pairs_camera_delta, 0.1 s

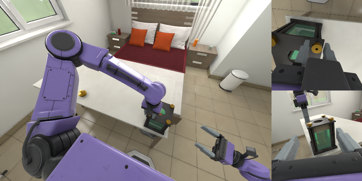R 330 229 462, -77 -51 37, 63 -60 49, 94. L 83 138 540, 2 64 77, -89 -34 30, 38. Base. Camera 692, 0 -63 -77

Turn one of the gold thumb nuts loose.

R: position x=+0 y=+0 z=+0 | L: grip=-3 | base forward=+0 left=+0 turn_left=+0.0
